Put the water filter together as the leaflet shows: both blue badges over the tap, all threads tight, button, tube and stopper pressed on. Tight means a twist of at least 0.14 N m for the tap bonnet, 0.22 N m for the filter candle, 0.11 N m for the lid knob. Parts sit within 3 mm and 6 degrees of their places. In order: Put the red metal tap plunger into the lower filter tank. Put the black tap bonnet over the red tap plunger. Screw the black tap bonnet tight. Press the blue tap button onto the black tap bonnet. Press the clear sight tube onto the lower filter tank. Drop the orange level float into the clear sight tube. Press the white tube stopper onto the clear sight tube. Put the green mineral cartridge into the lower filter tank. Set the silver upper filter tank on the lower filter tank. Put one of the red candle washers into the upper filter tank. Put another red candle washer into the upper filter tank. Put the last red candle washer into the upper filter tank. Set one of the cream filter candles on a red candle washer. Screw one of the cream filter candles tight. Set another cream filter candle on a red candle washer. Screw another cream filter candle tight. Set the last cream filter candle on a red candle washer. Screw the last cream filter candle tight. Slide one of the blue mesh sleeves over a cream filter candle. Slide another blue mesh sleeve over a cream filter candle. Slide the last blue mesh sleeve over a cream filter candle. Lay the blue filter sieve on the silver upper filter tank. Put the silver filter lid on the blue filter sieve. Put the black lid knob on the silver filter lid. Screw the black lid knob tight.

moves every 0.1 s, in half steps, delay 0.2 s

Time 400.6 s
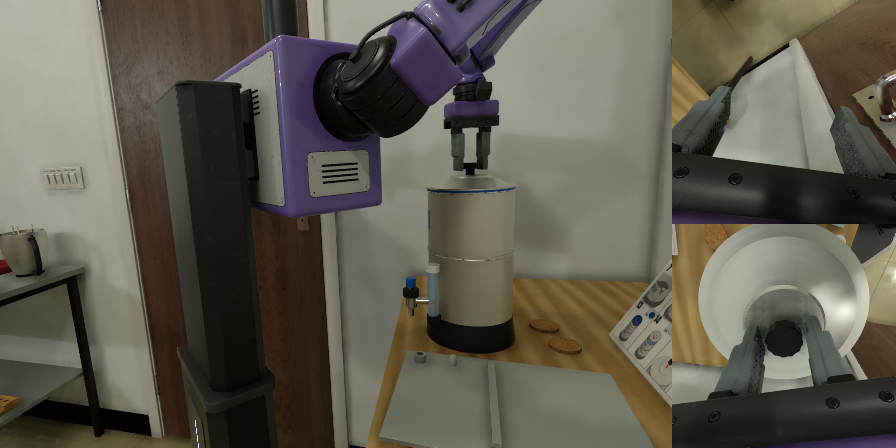C510 R569514447500600500403500476040e574438366 L486528547500600500446500584094e408503538

R499500499500340500500
R499500499500338500500
R500500500501336499500
R500500500501336499500
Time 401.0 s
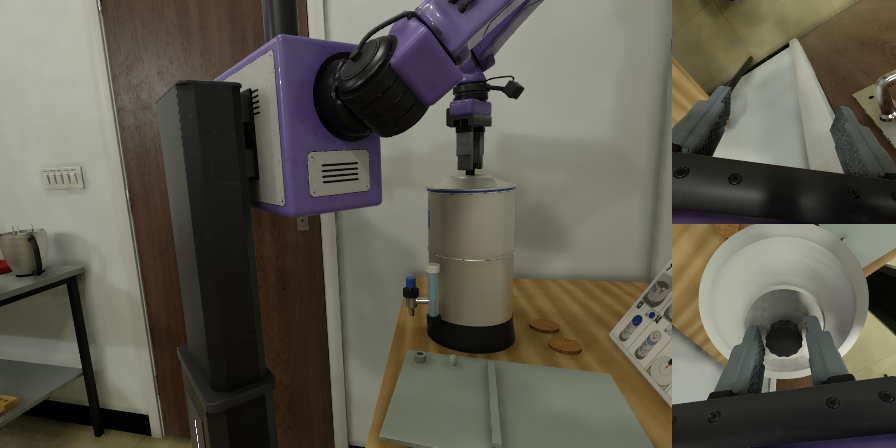C510 R569514447499600500450499414040e574439366 L486528546500600500446500584094e408503538

R500500500501336499500
R500500500500336500500
R500500500500336500500
R500498500500338500500
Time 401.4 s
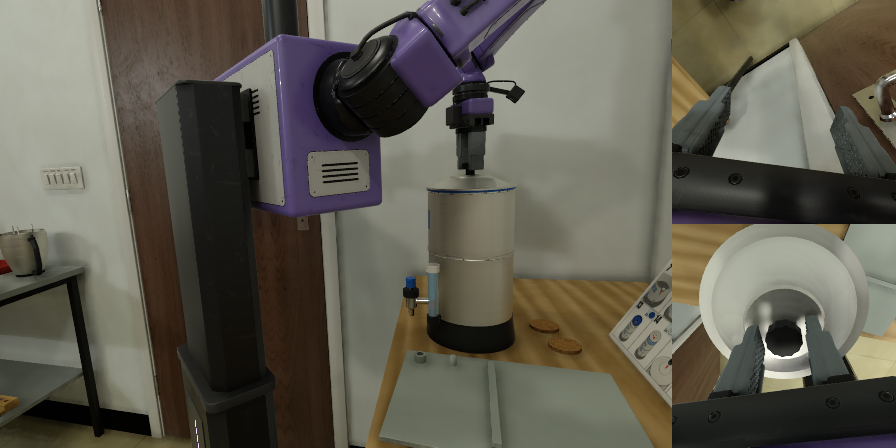C510 R569514447500600500532500405040e575441366 L486528546500600500446500584094e408503538

R500498500500338500500
R500500500500338500500
R500500500500336500500
R500500500500336500500
